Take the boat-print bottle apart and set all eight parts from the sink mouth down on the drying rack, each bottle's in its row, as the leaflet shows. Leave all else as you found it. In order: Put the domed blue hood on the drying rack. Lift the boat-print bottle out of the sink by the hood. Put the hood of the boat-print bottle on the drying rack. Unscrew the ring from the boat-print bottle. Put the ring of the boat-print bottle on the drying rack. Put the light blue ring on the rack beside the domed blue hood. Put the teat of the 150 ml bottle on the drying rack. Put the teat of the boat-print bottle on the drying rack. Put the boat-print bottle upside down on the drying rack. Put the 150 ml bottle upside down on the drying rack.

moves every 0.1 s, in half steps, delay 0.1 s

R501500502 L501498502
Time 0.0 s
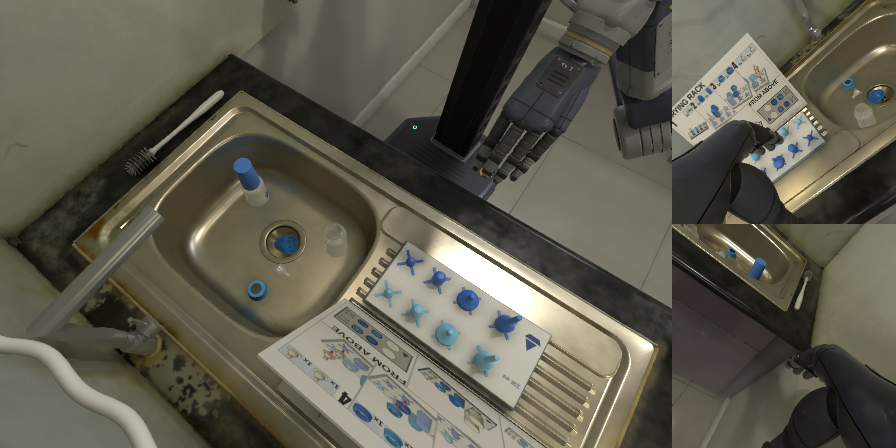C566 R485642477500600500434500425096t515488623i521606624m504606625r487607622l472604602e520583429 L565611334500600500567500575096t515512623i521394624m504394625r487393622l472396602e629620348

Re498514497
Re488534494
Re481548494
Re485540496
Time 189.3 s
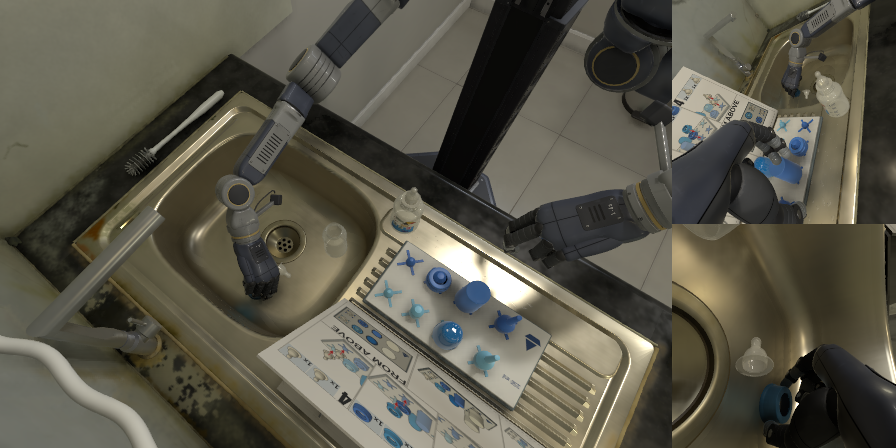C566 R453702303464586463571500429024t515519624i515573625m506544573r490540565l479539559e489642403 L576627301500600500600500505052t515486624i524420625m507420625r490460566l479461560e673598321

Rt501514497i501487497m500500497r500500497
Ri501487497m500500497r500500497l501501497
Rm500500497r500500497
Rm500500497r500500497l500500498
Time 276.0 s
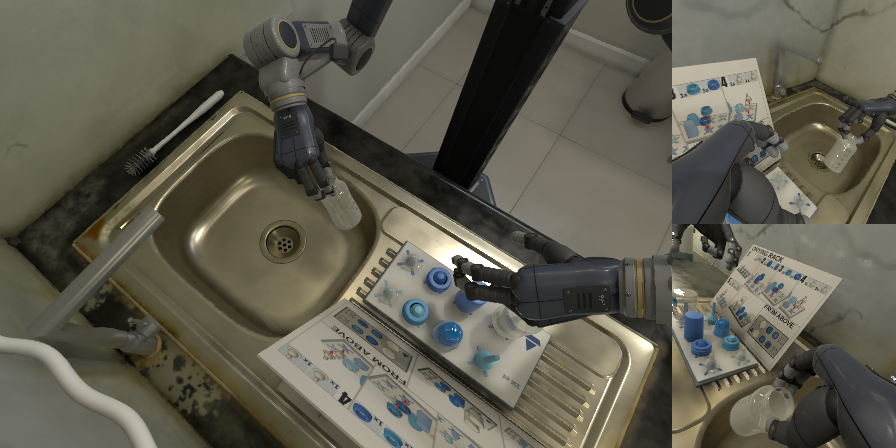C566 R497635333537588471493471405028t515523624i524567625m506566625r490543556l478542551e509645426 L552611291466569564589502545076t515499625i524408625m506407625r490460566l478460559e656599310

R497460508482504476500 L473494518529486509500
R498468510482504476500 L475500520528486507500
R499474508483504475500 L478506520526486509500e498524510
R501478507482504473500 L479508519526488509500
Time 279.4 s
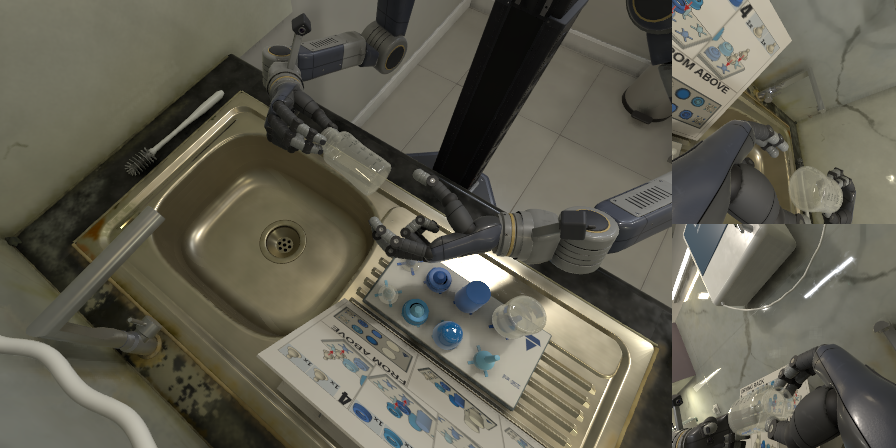C566 R498609336572507431444447436028t516523624i524567625m507566625r490543556l478542551e528652434 L524612310428493569568471567076t515499625i524408625m506407625r490460566l478460559e651623321

L485496516t500496500r501500500
L486498518t500490500i500506500m500506500r500500498l501500498
L486498518500498500500t500498500i500501500m500502500r499500500l501500500
L488496516t500502500
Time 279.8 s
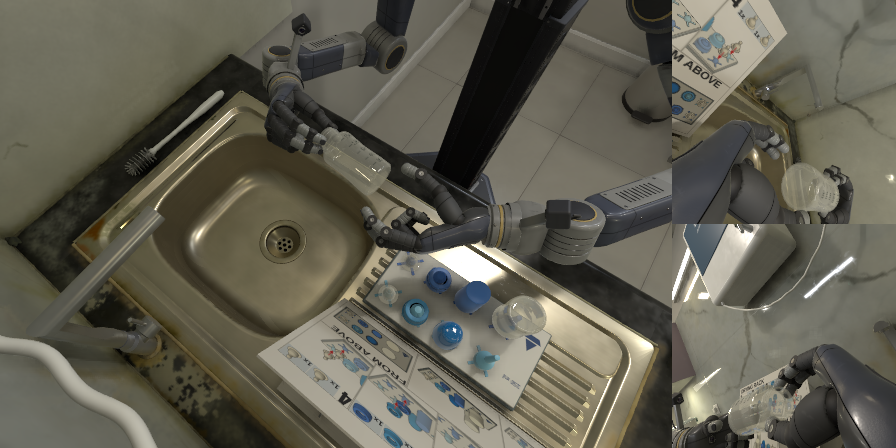C566 R498609336572507431444447436028t516523624i524567625m507566625r490543556l478542551e528652434 L521612314428493569568471567069t515494625i524411625m506410625r491460566l478460559e649622320

L488496513
L488498513e492492488
L489498515e492492488
L489496515e492494491
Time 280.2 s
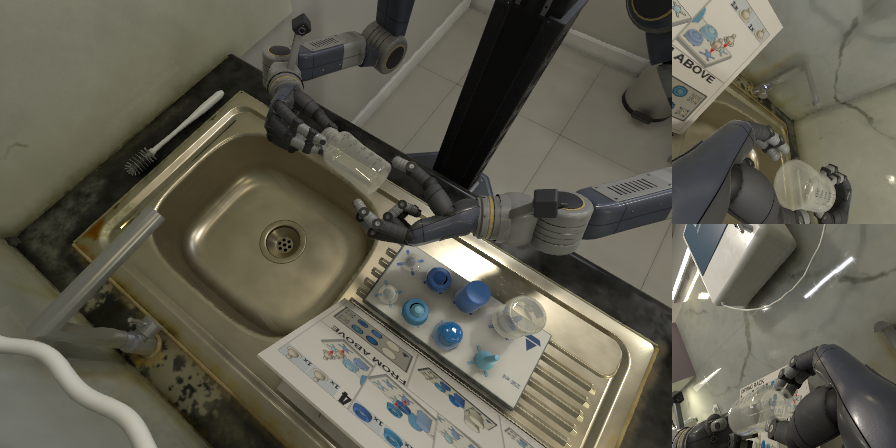C566 R498609336572507431444447436028t516523624i524567625m507566625r490543556l478542551e528652434 L518611317428493569567471568067t515494625i524412625m506412625r490460566l479460559e648621318

L491496514e491494492
L494498508e493496495
L498498504e496500498
Le497500500
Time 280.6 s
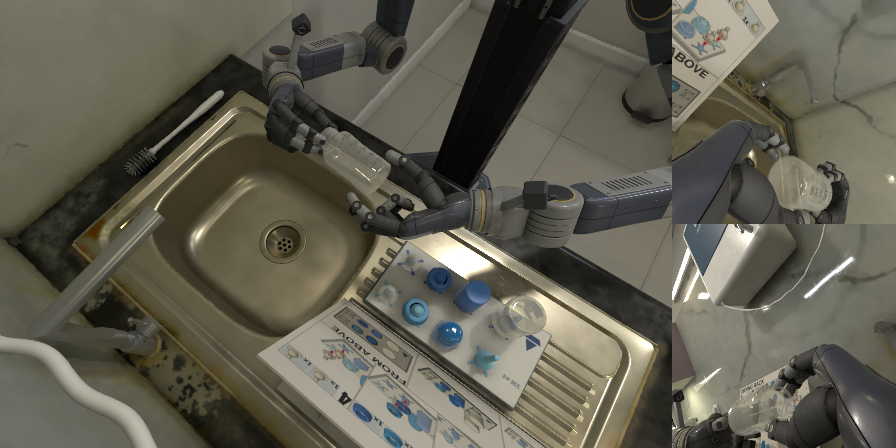C566 R498609336572507431444447436028t516523624i524567625m507566625r490543556l478542551e528652434 L516611319428493569567471568067t515494625i524412625m506412625r490460566l479460559e647620316

hold
Lt500497500i500504500m500504500
Lt500496500i500505500m500505500
Li500505500m500505500
Lt500497500i500505500m500505500
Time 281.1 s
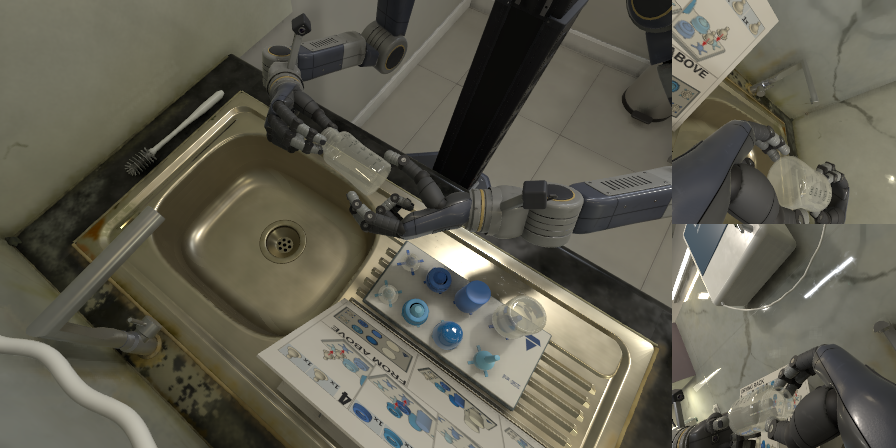C566 R498609336572507431444447436028t516523624i524567625m507566625r490543556l478542551e528652434 L516611319428493569567471568062t515492625i524415625m506415625r490460566l479460559e647620316

Lt500496500i500505500m500505500
Li500505500m500505500
Lt500496500i500505500m500505500
Lt500502500i500505500m500505500
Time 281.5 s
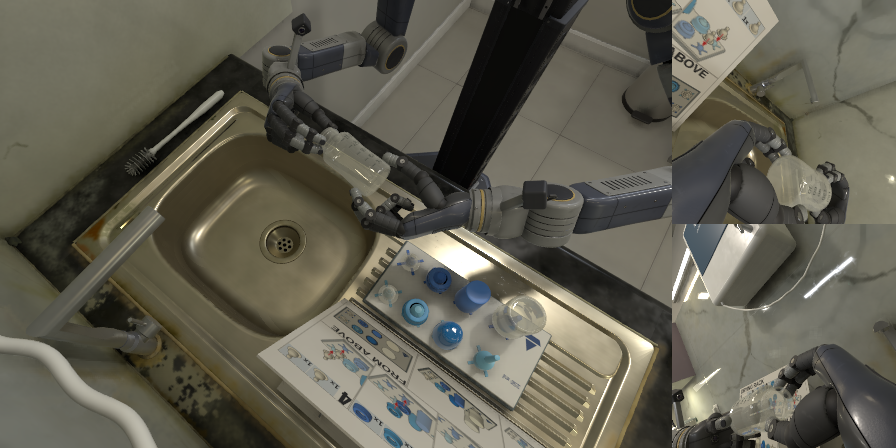C566 R498609336572507431444447437028t516523624i524567625m507566625r490543556l478542551e528652434 L516611319428493569567471568053t515489625i524421625m506421625r490460566l479460559e647620316

Lt500499500i500501500m500501500
Lt501491499i500502499m500502499r500500499l500500499
Lt501483498i499504499m500504498r500500497l500500497
Lt501481498i499507499m500507498
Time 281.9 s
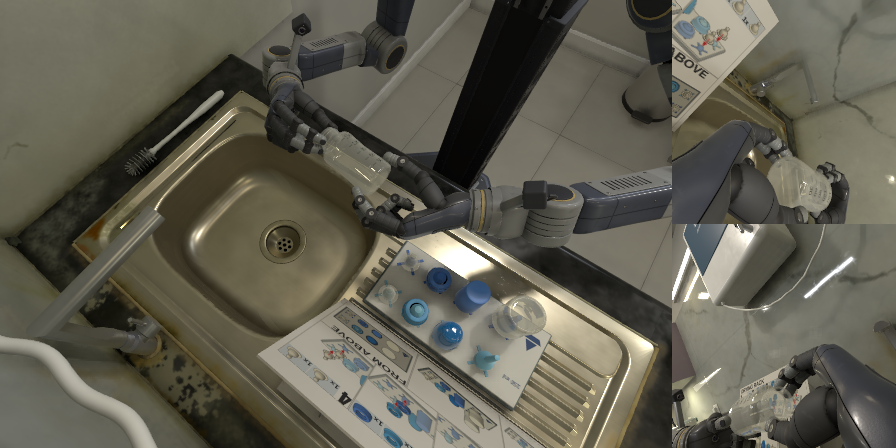C566 R498609336572507431444447436028t516523624i524567625m507566625r490543556l478542551e528652434 L516611319428493569567471568052t515490625i524423626m506424625r490460566l479460559e647620316

Li499508499m500508498r500500497l501500497
Lt501482498i499510499m500510498r500500497
Ll501499498
Lr500500497l500500498
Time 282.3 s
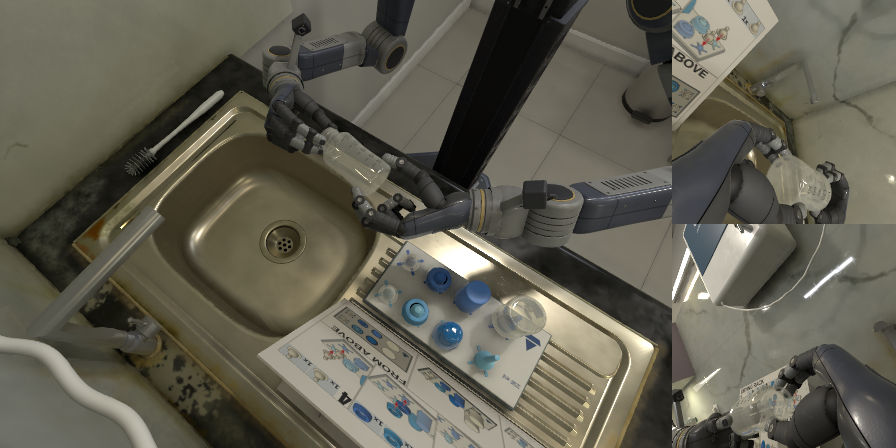C566 R498609336572507431444447437028t516523624i524567625m507566625r490543556l478542551e528652434 L516611319428493569567471568049t515487624i524423625m506423625r490460562l479460555e647620316

Rt501518495
Lr500499497l500500498
hold
Rt501513497i499492498m500495498
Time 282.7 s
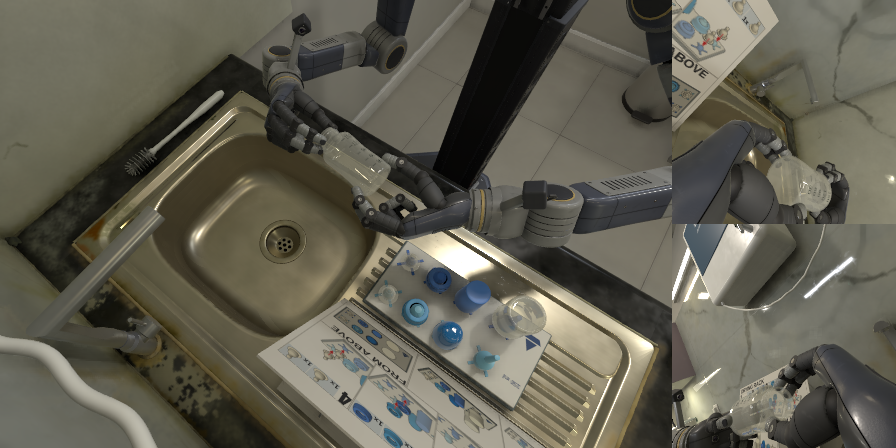C566 R498609336572507431444447437028t515523624i524567625m507566625r490543556l478542551e528652434 L516611319428493569567471568049t515487625i524424625m506424625r490460558l479460553e647620316

Rt500505499i500497499m500498499 Lt501481497r500499499l500499499
Rt500499500i500501500m500501500
Rt500498500i500502500m500502500
Rt500497500i500503500m500503500 Lr500499499l500499499
Rt500496500i500504500m500504500
Rt500489500i500512500m500514500r500498504l501498503
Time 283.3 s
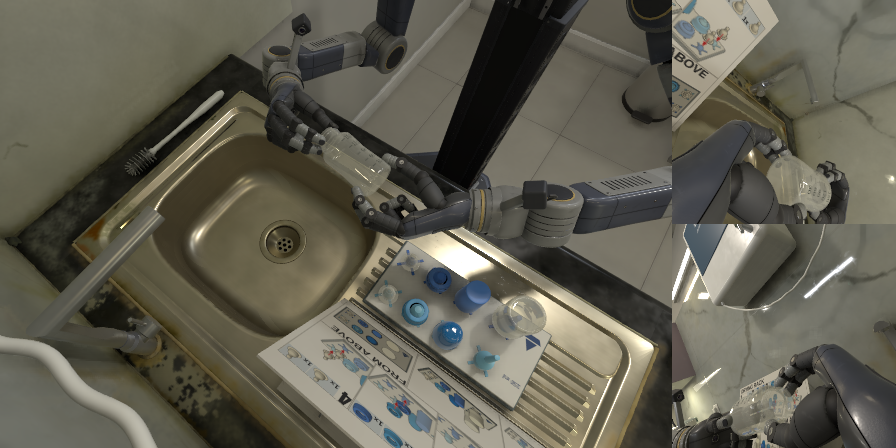C566 R498609336572507431444447436034t515521624i524570625m507569625r490543556l478542551e528652434 L516611319428493569567471568049t515487624i524424625m506424625r490458557l478459551e647620316

Rt500490500i500513500m500515500l500499503
Rr500498507l500498505
Rr500500504l500499503
Rr500500504
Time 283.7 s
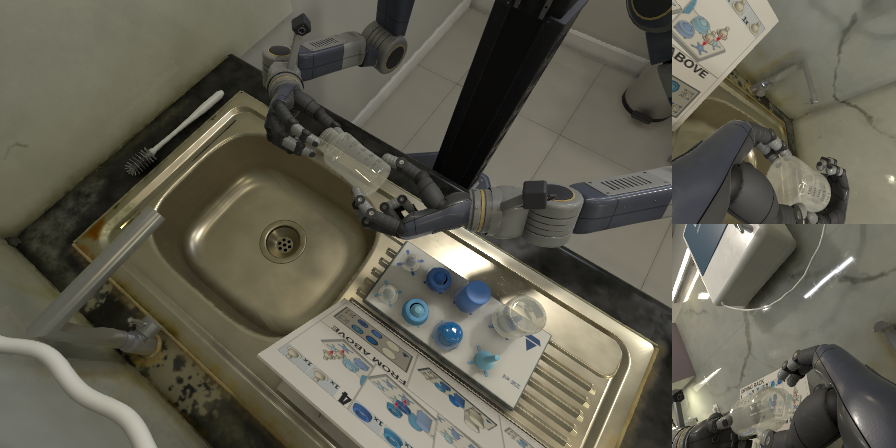C566 R498609336572507431444447436058t515510624i524583625m507584626r490541560l478540554e528652434 L516611319428493569567471568049t515487624i524424625m506424625r490458556l478458551e647620316

Rl501500502
Rr500500502
hold
Rr500499501l500500502
hold
Rr500499501
hold
R498498507 L507498496
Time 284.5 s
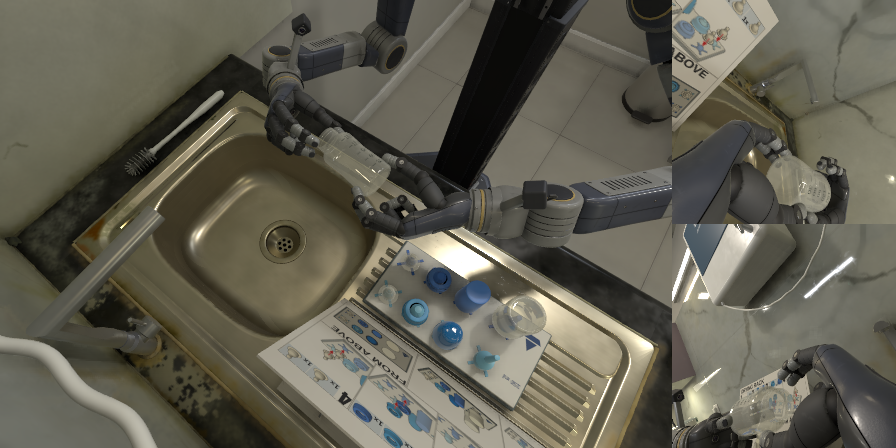C566 R498609336572507431444447436060t515509624i524584625m507585625r490540566l479540559e528652434 L516611319428493569567471568049t515487624i524424625m506424625r490458556l478458551e647620316

R495498510 L513498491
R492498509 L518498487
R492498509 L518498490
R491498511 L516498488
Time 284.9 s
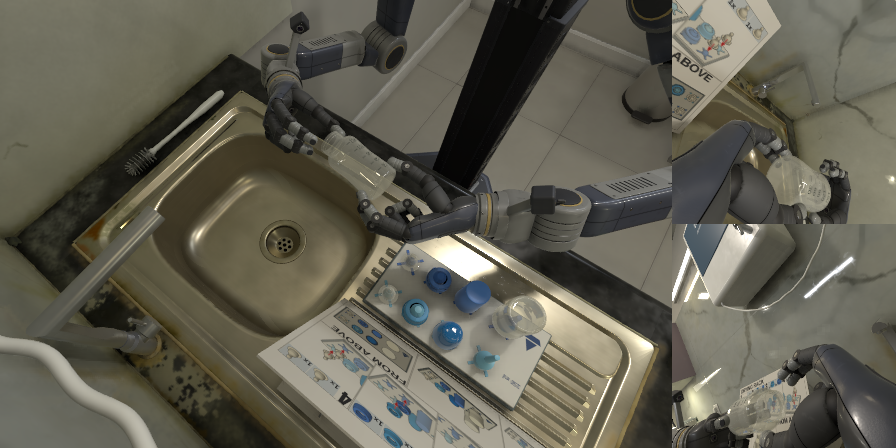C566 R497609337572507431444447436060t515509624i524584625m507585625r491540566l479540559e528652434 L518611317428493569567471568049t515487624i524424625m506424625r490458556l478458551e648621318

R492498512 L516496488497502500500
R496502514503500497500 L517494483486508499500e500494494
R502508517507502496500 L517494480473516497500
R505510517509502495500m499499500 L517492480469518495500
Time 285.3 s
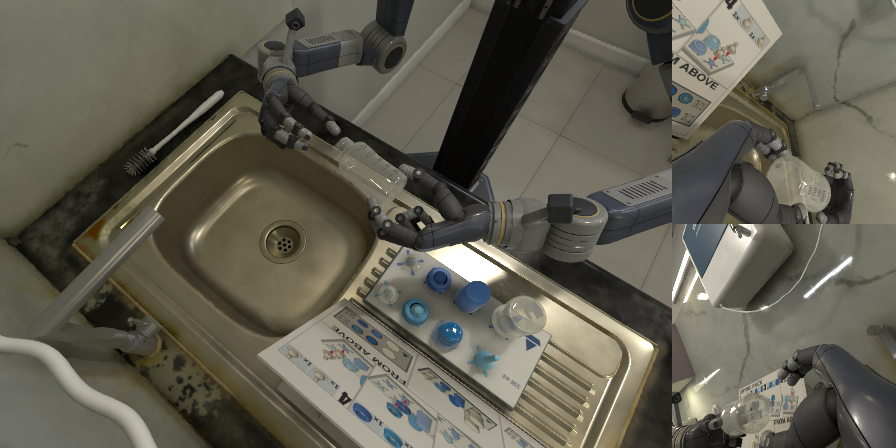C566 R495609339572507431444447436060t515509624i524584625m507585625r491540566l479540559e528652435 L521611314429495570568472568049t515487624i524424625m506424625r490458556l478458551e650621319

R503510519509502495500 L515492478468518494500
R504510520509502495500 L517492477466518495500
R504510520507502496500 L518492478468520497500
R503510519507502496500 L518492478469520495500
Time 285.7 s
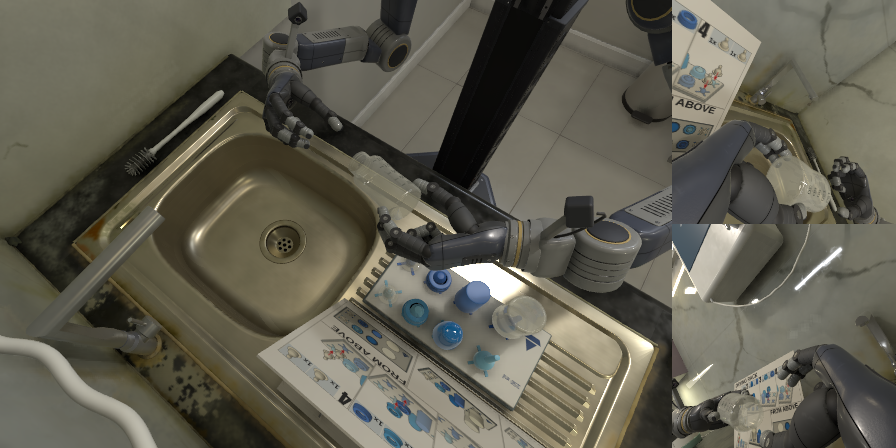C566 R496612342571509430441454434060t515509624i524584625m506584625r491540566l479540559e531653437 L525610309439515578576485563049t515487624i524424625m506424625r490458556l478458551e647616314

R503510519509502495500 L517492480468518494500
R502510520509502495500 L517492480466518495500
R503510521509502495500 L515490481468518497500e487462477
R504510520507502493500 L515490481469518495500
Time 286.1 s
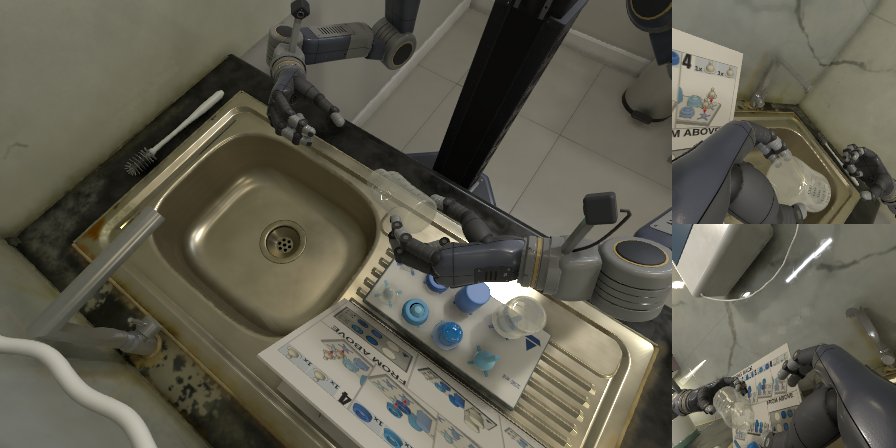C566 R497614346570511429438461432060t515509624i524584625m506584625r491540566l479540559e534654439 L530609303453539579585498552049t515487624i524424625m506424625r490458556l478458551e645610310

R503510519506502495500 L517492480468518494500
R503510519507502496500 L517492480466520495500
R503510519509502495500 L517492480466520495500
R505510517507502496500 L517494480469518495500
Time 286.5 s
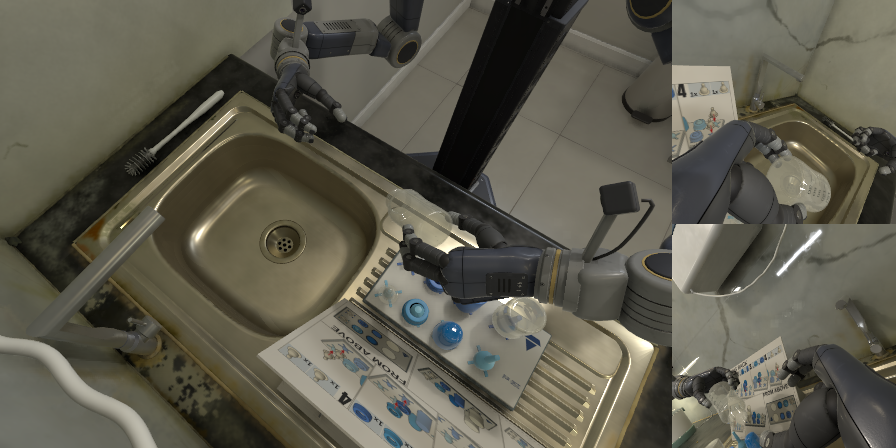C566 R497617349569512429435467431060t515509624i524584625m506584625r491540566l479540559e538654441 L534609299464556574591505541049t515487624i524424625m506424625r490458556l478458551e642602305

R505508517507502496500 L517498477472516495500
R503508516507500496500 L518500476472516495500
R503510516507500496500 L520500474469516495500e492470491
R503510516507502496500 L520500474469516495500e496468493
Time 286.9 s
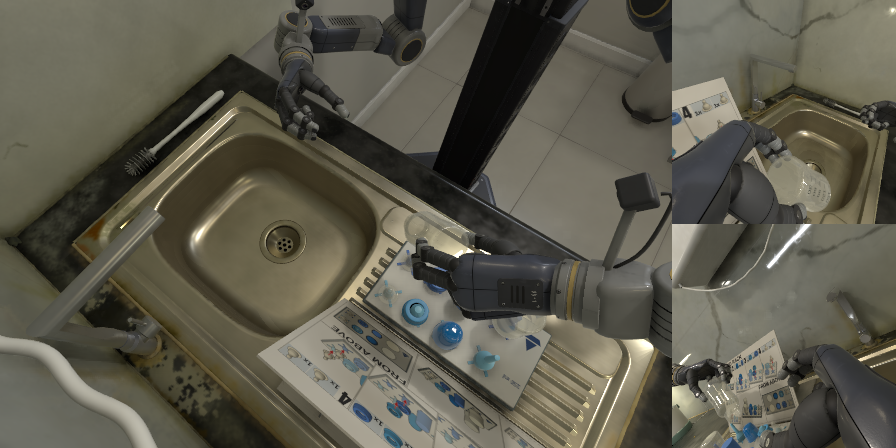C566 R498619353569514429433474430060t515509624i524584625m506584625r491540566l479540559e540654443 L538609292477575562596510525049t515487624i524424625m506424625r490458556l478458551e640596303

R503508516506502495500 L520498477472516495500
R505508517506502495500 L520496477472518495500
R505508517507502496500 L518498478469518495500
R503508516507502496500 L518498478469516495500
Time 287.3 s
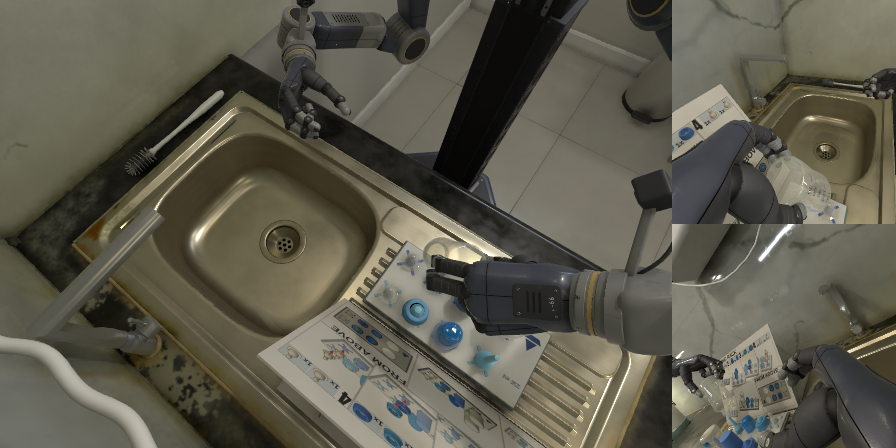C566 R498621356568515428431479430060t515509624i524584625m506584625r491540566l479540559e543654444 L542609286485586548599510512049t515487624i524424625m506424625r490458556l478458551e639590301

R503510516507502496500 L520500477472516495500
R506510516507500496500 L520498477472516495500
R506508516507500496500 L520500477471516494500
R503510516507502496500 L520500477471516494500e501478499
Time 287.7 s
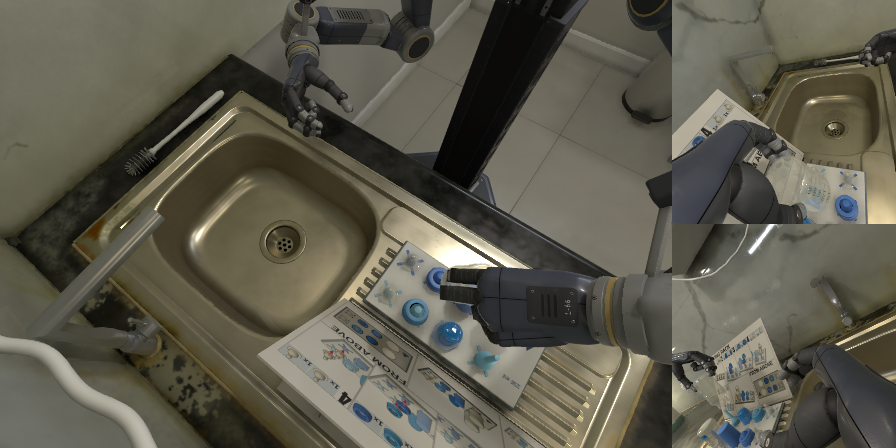C566 R500624359568517428430486430060t515509624i524584625m506584625r491540566l479540559e546654445 L547610279494596527600508496049t515487624i524424625m506424625r490458556l478458551e638587301

R503510516506502495500 L523502477472516495500e506484500
R503508516506502495500 L526506475479512497500e506492500
R503506513507502496500 L526512472489508499500e508500503
R504506510506502498500 L526516469492504499500
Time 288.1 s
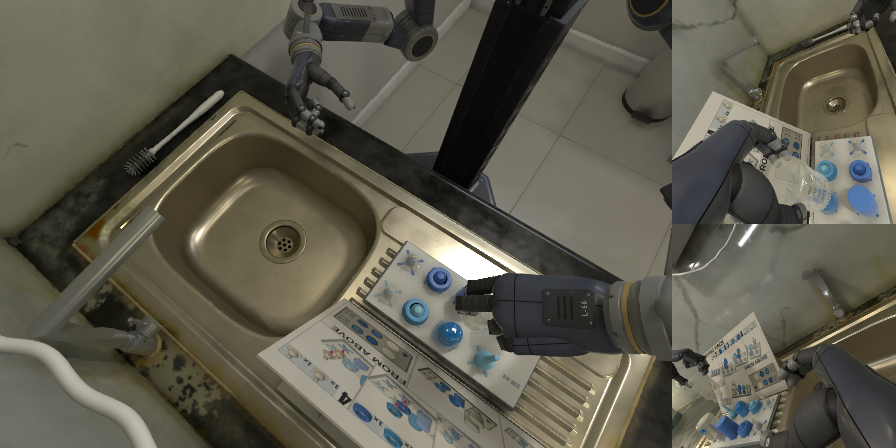C566 R500626362567518428428492431060t515509624i524584625m506584625r491540566l479540559e548654446 L552611273499600509599503484049t515487624i524424625m506424625r490458556l478458551e640583301

R504506510504500496500 L526518469493504498500
R505508512504500496500 L527518470493504498500
R503506513506502498500 L526516472493504498500
R502504511 L522516480494502500500
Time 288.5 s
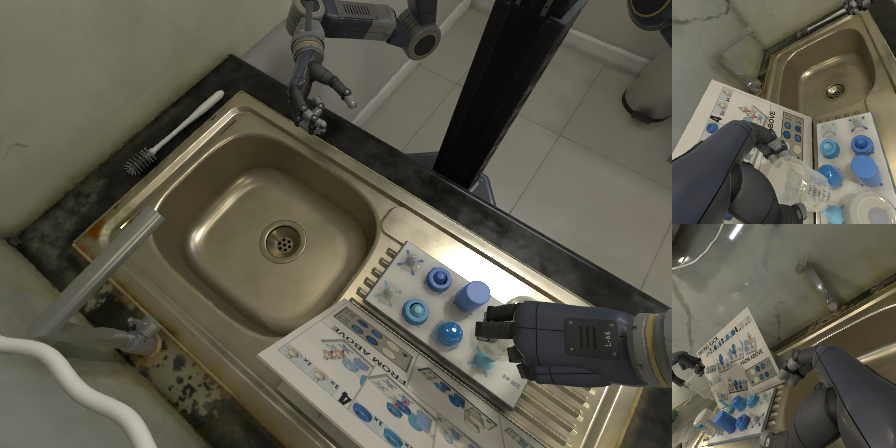C566 R501627364567520429428497431060t515509624i524584625m506584625r491540566l479540559e550653447 L557615266500600503598501481049t515487624i524424625m506424625r490458556l478458551e641585301

R502504509501500499500 L516516488
R502502506501500499500 L507510496
hold
hold
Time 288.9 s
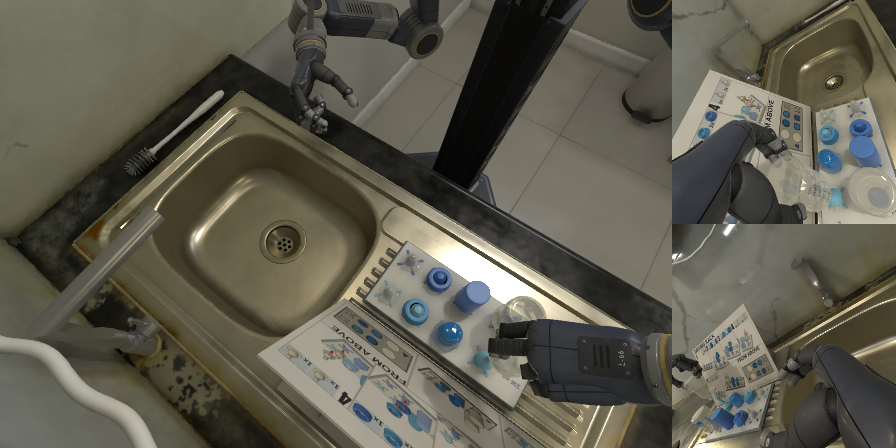C566 R502629365567521429427500432060t515509624i524584625m506584625r491540566l479540559e551653447 L562618261500600500598500479049t515487624i524424625m506424625r490458556l478458551e642586302

hold
hold
R500498503
L500496503
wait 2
